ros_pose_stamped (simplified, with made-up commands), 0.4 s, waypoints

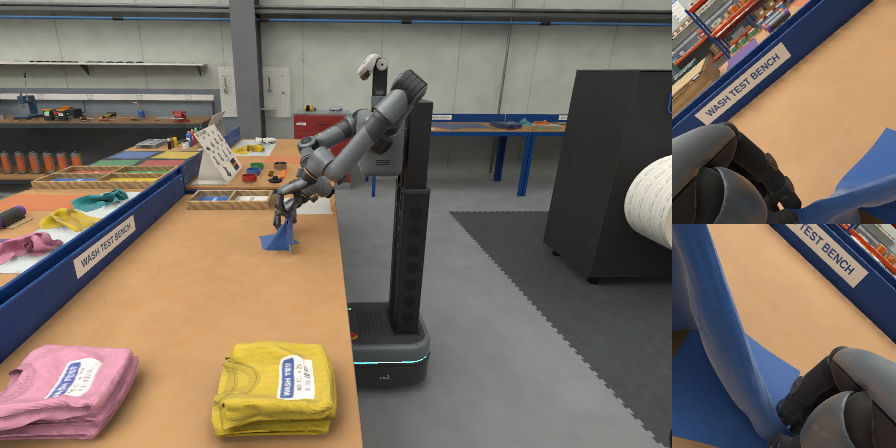R 431 243 17, 4 0 -100, 99 15 4, 0, tips 18 45 120, 25 59 125, 6 58 124, -13 54 121. L 404 408 148, 7 0 -100, -100 0 -7, 0, tips 17 -45 120, 24 -57 124, 6 -55 123, -13 -52 121. Base. Camera 299 1761 606, -4 -94 -35, -100 4 1
right_pose: {position: {x: 0.4313, y: 0.2429, z: 0.0167}, orientation: {x: 0.651, y: 0.759, z: 0.011, w: 0.015}}
right_gripper: {position: 0.0000}
right_thumb: {thumb_x: 0.0180, thumb_y: 0.0445, thumb_z: 0.1202}
right_index: {index_x: 0.0246, index_y: 0.0590, index_z: 0.1246}
right_middle: {middle_x: 0.0056, middle_y: 0.0583, middle_z: 0.1243}
right_ring: {ring_x: -0.0131, ring_y: 0.0536, ring_z: 0.1214}
left_pose: {position: {x: 0.4044, y: 0.4079, z: 0.1479}, orientation: {x: -0.708, y: 0.705, z: -0.023, w: 0.026}}
left_gripper: {position: 0.0000}
left_thumb: {thumb_x: 0.0172, thumb_y: -0.0450, thumb_z: 0.1205}
left_index: {index_x: 0.0244, index_y: -0.0575, index_z: 0.1242}
left_middle: {middle_x: 0.0056, middle_y: -0.0550, middle_z: 0.1228}
left_ring: {ring_x: -0.0130, ring_y: -0.0521, ring_z: 0.1208}
base: {forward: 0.0000, left: 0.0000, turn_left: 0.000}

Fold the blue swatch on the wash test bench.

right_pose: {position: {x: 0.4318, y: 0.2380, z: 0.0256}, orientation: {x: 0.651, y: 0.759, z: 0.010, w: 0.015}}
right_thumb: {thumb_x: 0.0210, thumb_y: 0.0665, thumb_z: 0.1092}
right_index: {index_x: 0.0226, index_y: 0.0390, index_z: 0.1166}
right_middle: {middle_x: 0.0056, middle_y: 0.0489, middle_z: 0.1201}
right_ring: {ring_x: -0.0132, ring_y: 0.0528, ring_z: 0.1214}
left_pose: {position: {x: 0.4055, y: 0.4081, z: 0.1507}, orientation: {x: -0.705, y: 0.708, z: -0.024, w: 0.025}}
left_thumb: {thumb_x: 0.0213, thumb_y: -0.0676, thumb_z: 0.1083}
left_index: {index_x: 0.0235, index_y: -0.0398, index_z: 0.1167}
left_middle: {middle_x: 0.0056, middle_y: -0.0496, middle_z: 0.1204}
left_ring: {ring_x: -0.0132, ring_y: -0.0534, ring_z: 0.1209}
base: {forward: -0.0001, left: 0.0000, turn_left: 0.000}
